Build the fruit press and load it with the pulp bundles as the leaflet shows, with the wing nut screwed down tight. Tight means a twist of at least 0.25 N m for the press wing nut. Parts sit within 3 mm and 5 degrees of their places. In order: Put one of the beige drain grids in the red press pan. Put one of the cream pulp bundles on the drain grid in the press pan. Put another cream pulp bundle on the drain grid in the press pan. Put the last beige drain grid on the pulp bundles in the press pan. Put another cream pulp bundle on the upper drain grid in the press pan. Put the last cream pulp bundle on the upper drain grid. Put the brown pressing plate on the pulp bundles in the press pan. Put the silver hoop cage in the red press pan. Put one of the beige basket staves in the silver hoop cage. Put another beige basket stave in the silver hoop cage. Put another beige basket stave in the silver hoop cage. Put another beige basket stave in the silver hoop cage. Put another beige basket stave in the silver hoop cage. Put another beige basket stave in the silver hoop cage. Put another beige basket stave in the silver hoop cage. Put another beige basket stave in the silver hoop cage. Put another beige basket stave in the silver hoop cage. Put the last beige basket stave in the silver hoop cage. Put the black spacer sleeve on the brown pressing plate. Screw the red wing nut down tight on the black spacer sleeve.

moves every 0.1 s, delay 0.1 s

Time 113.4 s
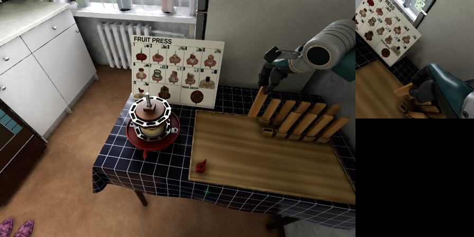C550 R567589358501600502490498599004t516536624i523556625m505554625r490543556l478542551e617556267

R435488510501485501500
R435488510501484500500
R434488510500484500500
R434488510500485500500e466485535
R434489510501485501500t500520492e465484532
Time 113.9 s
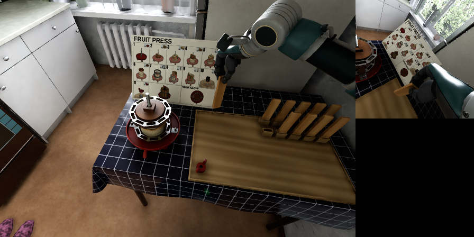C550 R533583364500600502462498592004t516536624i523556625m505554625r490543556l478542551e603555288

R435488510501485501500
R435489509501485501500
R435489509501485500500
R436489507501486500500
R439491503501489501500e454492519
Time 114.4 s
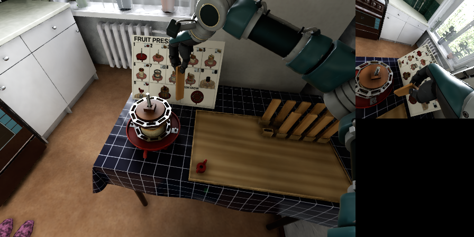C550 R498577369499600502437498578004t515536624i523556625m505554625r490543556l478542551e580550305

R444494497500492501500
R449496490501496500500
R456499487501498500500
R465502488
R478503492
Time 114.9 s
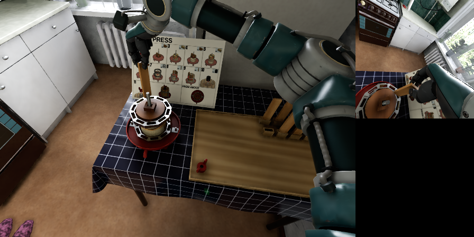C550 R469574367499600502427497569004t515536624i523556625m505554625r490543556l478542551e559546312

R490502496
hold
R500500499
Rm500488493
R499501499
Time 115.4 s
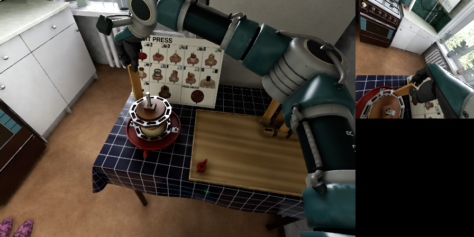C550 R464575365498600502427497569004t515536624i523556625m505554625r490543556l478542551e555546312

R498504499501498499500
R498508499
R498511499501499499500
R499509499
hold
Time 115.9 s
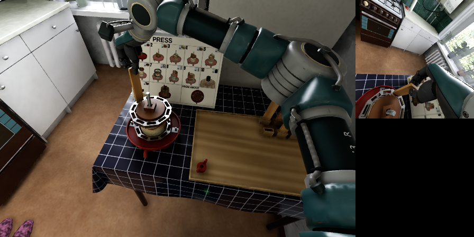C550 R463578365499600503426497567004t515535624i523555625m507554625r490543556l478542551e555547313

hold
R499500499
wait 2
R499513499
R499527499e504513500
R500537499e505517500
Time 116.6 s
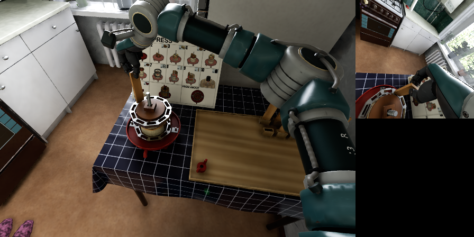C550 R463583365500600504426497567004t515535624i523555625m507554625r490543556l478542551e555549313

R499539499e503520500
R499537498e501519500
R499529499i499492497
R499521499
R499518499
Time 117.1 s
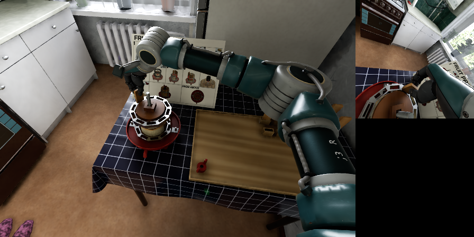C550 R463601365499600504426497567004t515535624i524555625m507554625r490543556l478542551e557558313

R499510499
hold
hold
Rt500515495i498494498m498491495
R499500499t500505498i499498499m499497498
R500499499t500499500i500501500m501500500
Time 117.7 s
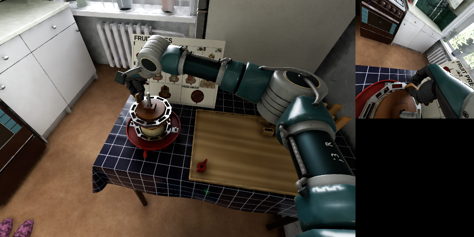C550 R463605365499600504426497567005t515535624i523556625m506555625r490543556l478542551e557561313

Rt500499500i501501500m501501500
R499497499t500499500i501502500m501502500
R499494499t500498500i500502500m500502500
R499484499t500495500i500506500m500507500r500499501l500499501
R501473499t500494500i500507500m499509500r500499502l500500503
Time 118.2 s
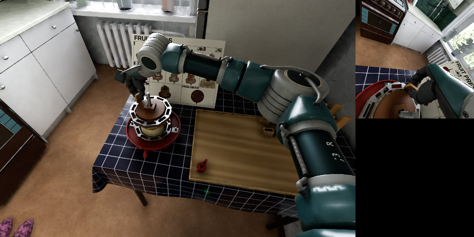C550 R464603365499600503426497567011t515532624i524558625m507557625r490543556l478542551e557560313

R511462499500502500500t500497500m499507500r500498506l500499503
R524459499500505500500r500499504l501498506
R542472500500509500500r500497504e532484491
R555491500499511500500r500498503l500500503e543493486
R561504500499512500500r500499503l500500502e546503483
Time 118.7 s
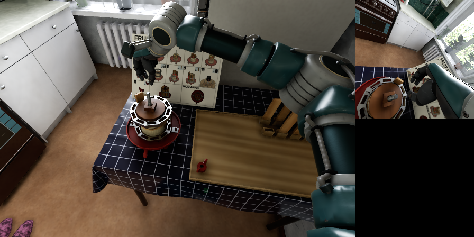C550 R477586366499600504433497574022t515528624i524565625m506565625r490540562l479539558e565551311

R561508500500513500500e545504480
R560511500500513499500
R560512500499513499500r500501501
R560511500499513500500r500501501
R561510500499512500500r500501501
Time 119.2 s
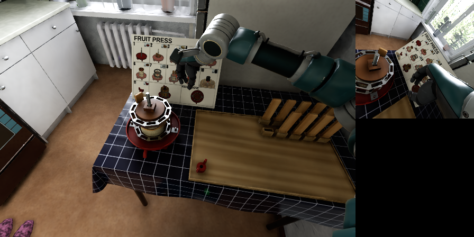C550 R510592367500600503453497588022t515528624i524565625m506565625r490540565l478539559e589554300

R561510500499512499500r500500501e532504472
R560510501500513499500e529501472
R560510501500513500500
R560511500499513500500
R561510500499513500500
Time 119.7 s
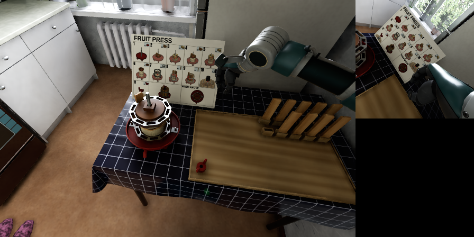C550 R544598368500600502474498597022t515528624i524565625m506565625r490540566l478539559e606557284

R561511500500512500500
R561510500500512500500e516501475
R560510500500513499500
R559509501500513499500
R556510500500512500500
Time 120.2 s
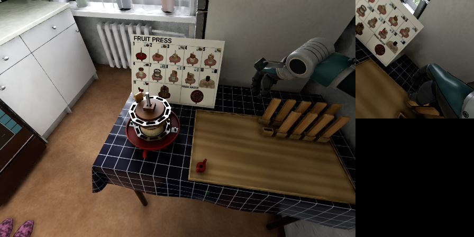C550 R577604368500600501498499600022t515528624i524565625m506565625r490540566l478539559e615558271

R545508500500509500500
R531505499500507500500
R515502499
R504500499
hold
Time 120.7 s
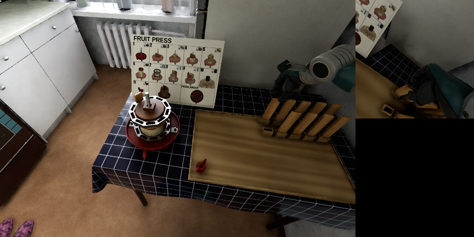C550 R595607369500600501511499599022t515528624i524565625m506565625r490540566l478539559e618560265

hold
hold
hold
R498499499
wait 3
R498506499t500505500i499496500m500495500
R498513499
R499516499t500505500i500496500m500495500
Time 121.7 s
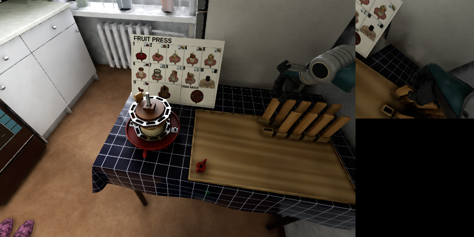C550 R595608369500600501511499599020t515529624i524564625m506565625r490540566l478539559e618560265

R499514500t500504500i500496500m500495500
R499509499t499504500i500496500m500495500
Rt499504500i500496500m500495500
Rt499500500i500496500m500499500
Rt500504499i500499500m500498499
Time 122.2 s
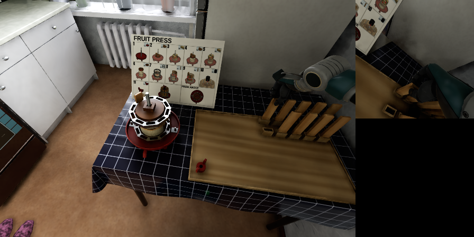C550 R595614369500600501511499599008t515535625i524558625m506557626r490540566l478539559e618562265

Rt501513496i499496498m499494497r500501498l501500499
Rt503521492i498493497m499491495r500500497l501500497
Rt503522491i498491496m499490494
Rt502521492i498490496m499489495r500500497l501500497
R499496499r500500497
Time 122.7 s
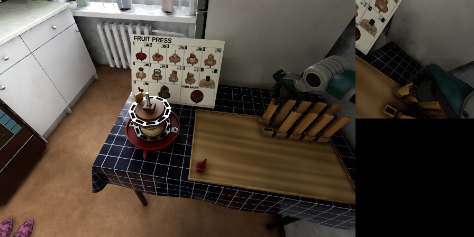C550 R595614369500600501511499599005t515537624i523557625m506556625r490540563l479539557e618562265

R499484499r500500497l500500498e500491502
R496469499r500500497l500500498e500490501
R486457500500499499500e498488506
R472454500499498499500r500501497l500501498
R453463501500496500500
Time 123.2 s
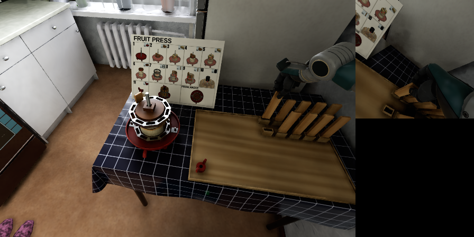C550 R593603369500600501510499599005t515537624i523557625m505556625r491540559l479539554e618558266

R440477501500495500500
R434484501500495500500r499501499l500501499
R433485501500495500500e482493528
R433486500500495500500e478491531
R433485500501495500500r500502499l500501499e475493532
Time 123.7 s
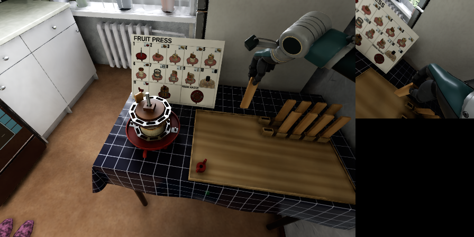C550 R562590370500600501502499600005t515537624i523557625m505556625r490541557l478541552e611554278

R433485501501495500500e472494532
R433486501500495500500e468491532
R433486501500495500500e465491531
R433485501501495501500e461490530
R433485501501495501500e458490528
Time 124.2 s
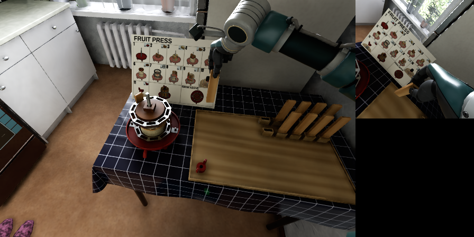C550 R527583370500600502493498600005t515537624i523557625m505556625r490543556l478542551e594549295

R434486500500495500500e455491526
R434486500501495500500e453491523
R435487500501495500500t501520492e450489520
R441491498
R447495496501498500500
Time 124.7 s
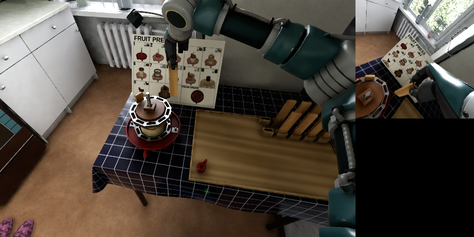C550 R492575371500600502483498599005t515537624i523557625m505556625r490543556l478542551e569543308

R458500496
R469503497
R484503497500500501500
R494501498
hold
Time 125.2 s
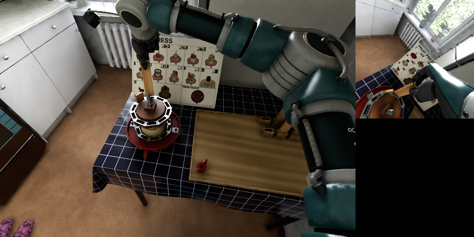C550 R472575369500600502482498598005t515537624i523557625m505556625r490543556l478542551e554542312

hold
hold
R499503499501500499500
R499507499501499499500
R499510499
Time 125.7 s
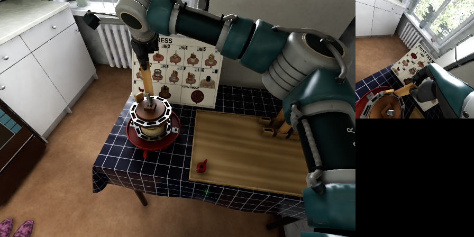C550 R472576369500600503482497598005t515537624i523557625m505556625r490543556l478542551e553543312

R499510499
R499507499
hold
hold
hold
R500513499e502503500
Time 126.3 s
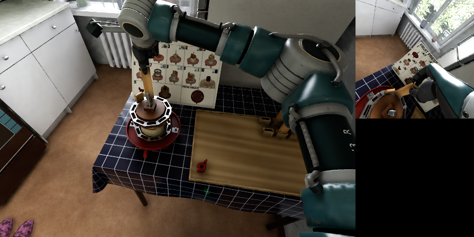C550 R472580369500600503481497598005t515537624i523557625m505556625r490543556l478542551e554545313

R500527499t500520492
R499537499
R499540499
R499536499
R499529499
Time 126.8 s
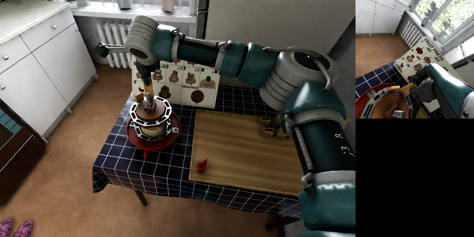C550 R472594370500600503481497598005t514537624i523557625m505556625r490543556l478542551e555552313

R499522499
R499517499
R499509499e500501500
Re500497500
hold
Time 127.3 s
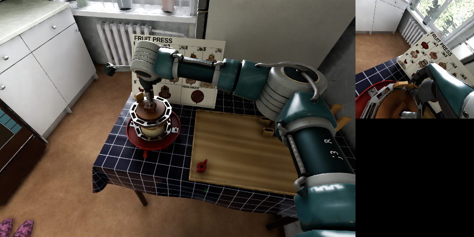C550 R472605370500600503481497598005t514537624i523557625m505556625r490543556l478542551e555557313

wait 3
R500501499
hold
hold
Rt500510497i499495498m500494497
R500500499t500499500i500499500m500499500
Ri500501500m500501500
R499499499t500499500i500502500m500502500
R499498499t500499500i500503500m500503500
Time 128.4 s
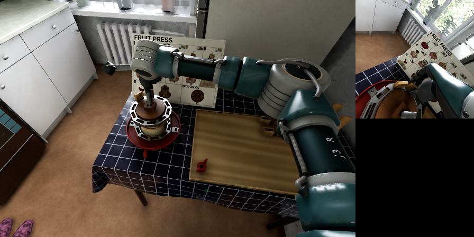C550 R472604370500600503481497598008t514535624i523558625m505557626r490543556l478542551e556556313

R499494499t500498500i500503500m500503500
R501483498t500494500i500506500m500507500r500498504l500499503
R506474498i500504500m501506500r500499503
R526478495500502500500r500498507l501498506
R548490492500504499500i500501501l500499503
